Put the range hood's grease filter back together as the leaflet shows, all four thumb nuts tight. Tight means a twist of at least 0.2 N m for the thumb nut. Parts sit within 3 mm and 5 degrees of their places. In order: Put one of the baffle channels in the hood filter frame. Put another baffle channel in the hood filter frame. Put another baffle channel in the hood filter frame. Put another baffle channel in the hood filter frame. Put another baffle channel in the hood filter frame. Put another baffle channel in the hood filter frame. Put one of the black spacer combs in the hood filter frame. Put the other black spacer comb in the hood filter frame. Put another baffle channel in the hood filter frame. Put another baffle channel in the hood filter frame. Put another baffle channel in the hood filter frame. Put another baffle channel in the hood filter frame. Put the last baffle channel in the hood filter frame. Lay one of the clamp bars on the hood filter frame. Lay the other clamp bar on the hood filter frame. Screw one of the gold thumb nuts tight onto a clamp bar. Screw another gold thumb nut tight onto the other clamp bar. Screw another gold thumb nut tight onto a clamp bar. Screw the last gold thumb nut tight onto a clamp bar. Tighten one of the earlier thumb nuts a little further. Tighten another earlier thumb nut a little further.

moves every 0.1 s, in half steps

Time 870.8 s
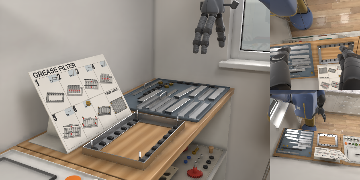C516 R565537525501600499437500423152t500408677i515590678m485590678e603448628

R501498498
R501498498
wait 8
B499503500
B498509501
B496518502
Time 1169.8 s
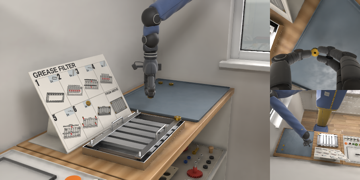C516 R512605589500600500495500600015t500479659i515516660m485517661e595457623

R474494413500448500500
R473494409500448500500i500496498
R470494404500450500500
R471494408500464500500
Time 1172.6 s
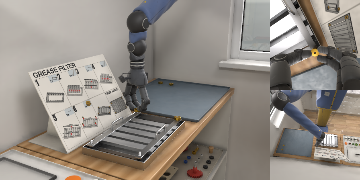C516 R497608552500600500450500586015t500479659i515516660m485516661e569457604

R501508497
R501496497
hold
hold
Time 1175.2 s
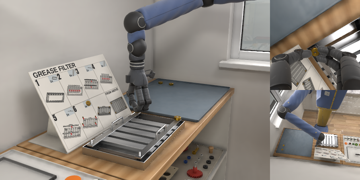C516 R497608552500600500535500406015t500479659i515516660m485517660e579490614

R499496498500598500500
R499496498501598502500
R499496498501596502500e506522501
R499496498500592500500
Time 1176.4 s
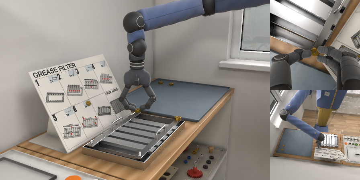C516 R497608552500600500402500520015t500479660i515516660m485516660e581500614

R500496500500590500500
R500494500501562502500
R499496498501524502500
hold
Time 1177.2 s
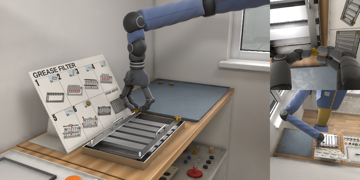C516 R497608552500600500421500561015t500478660i515516660m485516660e581500614

R501500497500432500500t500497500i500503500m500503500
R501500497502414499500t500496500i500505500m500505500
R501500497502408499500i500505500m500505500e494478499
R501496497500406500500t500500499
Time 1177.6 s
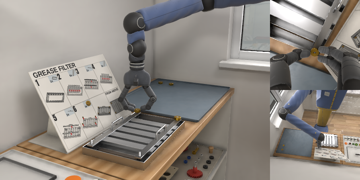C516 R497609552500600500400500505023t500475660i515520660m485520660e580493614

R501496497500406500500m500502500
R502498496499406498500t500502499e493478497
R502498496501404497500
R501496497500406500500e493474497
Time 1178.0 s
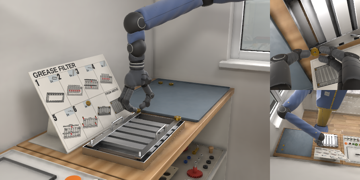C516 R497609552500600500422500437023t500476659i515522660m485521660e578488613

R501498497500406500500
R502496499500406500500e492472496
R501496497500406500500
R501496497500406500500
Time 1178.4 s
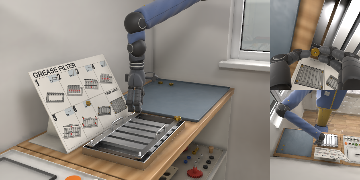C516 R497609552500600500483500401023t500476659i515522660m485521660e576481613

R502498496500408500500e492474496
R501496497500414500500
R501496497500416500500
R501496497500410500500e495492496
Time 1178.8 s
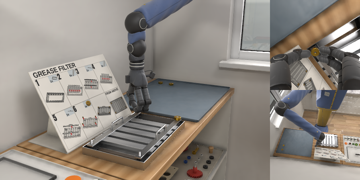C516 R497609552500600500549500413023t500476659i515522660m485521660e575475611

R501498497500404500500
R501498497500402500500
R502500496502402499500e486472487
R501494497501402502500
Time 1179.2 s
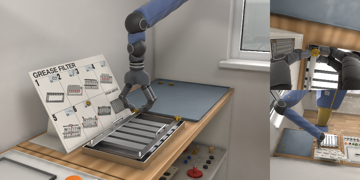C516 R497609552500600500592499461023t500476659i515522660m485521660e572470609

R502496496500402500500e488468486
R502496499500402500500
R501498497500400500500
R501498497500402500500e485466481
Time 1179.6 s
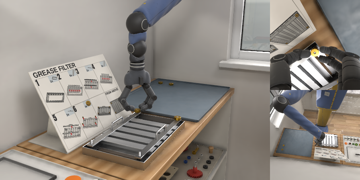C516 R497609552500600500594500535023t500476659i515522660m485521660e570463607

R501496497500402500500
R501496497500402500500
R501496497500402500500
R502498499500402500500e482462474
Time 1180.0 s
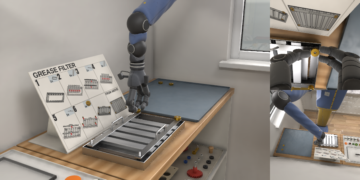C516 R497609552500600500536500593023t500476659i515522660m485521660e567454602

R501498497500400500500
R501496497500402500500
R501496497502402499500
R501496497500416500500
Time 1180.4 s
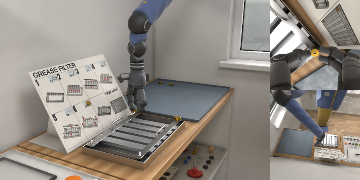C516 R497609552500600500461499592023t500476659i515522660m485521660e563445595

R501498497499452498500
hold
hold
hold
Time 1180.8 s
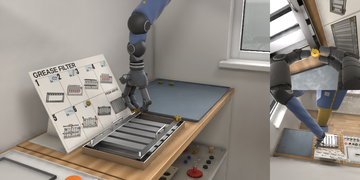C516 R497609552500600500442500582023t500476659i515522660m485521660e562443594

Rt500505500i500494500m500495500
hold
Rt500505500m500495500
Rt500499500i500494500m500495500
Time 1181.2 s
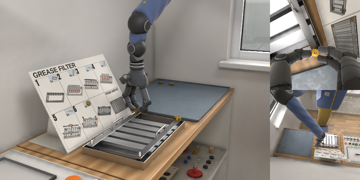C516 R497609552500600500442500582016t500479659i515517661m485518660e562443594

Rt500500499i500498499m500499500
Rt500503497i500497497m500497498
Rt500507496i500496496m500497497
Rt500508496i500495497m500496497
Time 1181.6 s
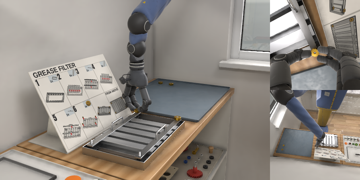C516 R497609552500600500443500582016t500478658i515517660m485517660e562443594

R501496497501512502500i500494497m500495497
R501496497501550502500t500508497i500493497e521548537
R501496497500584500500
R502498499500596500500
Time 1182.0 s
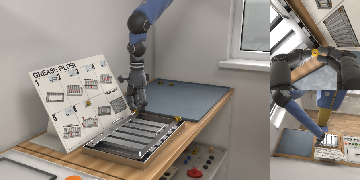C516 R497609552500600500474500597015t500479659i515517661m485517660e565450599

R501498497500600500500
R502498496500600500500
R502498496501600502500
R502498496501598502500
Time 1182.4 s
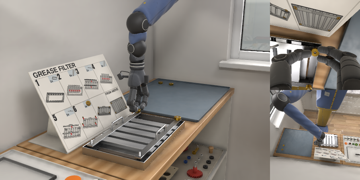C516 R497609552500600500539500592015t500479659i515517661m485517660e569460605

R502498496500598500500
R502498496500598500500e508538512
R502498496500600500500
R501498494500598500500
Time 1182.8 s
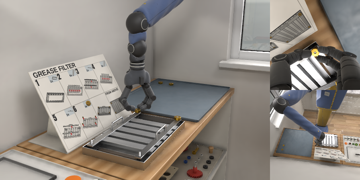C516 R497609552499600500595500531015t500479659i515517661m485517660e572468609

R501496494500600500500
R501496494500598500500e508534509
R501496494500598500500
R501496494500594500500
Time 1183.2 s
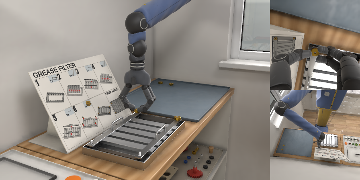C516 R497609552500600500590500457015t500479659i515517661m485517660e575475611

R499496496500588500500e501514502
R499496496500586500500
R499496496500590500500e505524504
R499496496500596500500
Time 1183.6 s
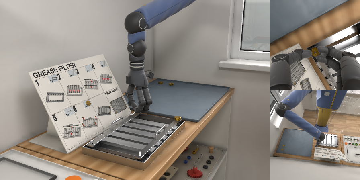C516 R497609552500600500550500414015t500479659i515517661m485517660e576480612

R499496496500596500500e508532504
R499496496498596501500
R498496497498594501500e508530504
R498496497500594500500
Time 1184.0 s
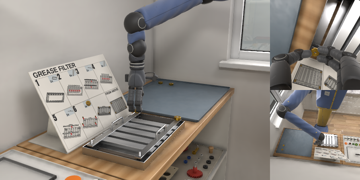C516 R497609552500600500470500404015t500479659i515517661m485517660e578486613

R498496497501594502500
R498496497501594502500e507526503
R498496497500594500500
R498496497500594500500
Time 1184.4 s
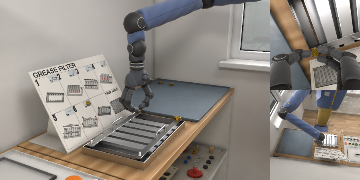C516 R497609552500600500420500440015t500479659i515517661m485517660e579492614

R498496497500594500500e509526503
R499496498499596503500
R499496498501596502500
R499496498500594500500e504520499
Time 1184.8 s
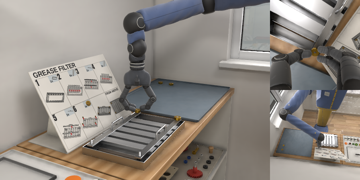C516 R497609552500600500402500518015t500479659i515517661m485516660e581498614

R499496498500592500500
R499496498501564502500
R499496498501526502500
hold
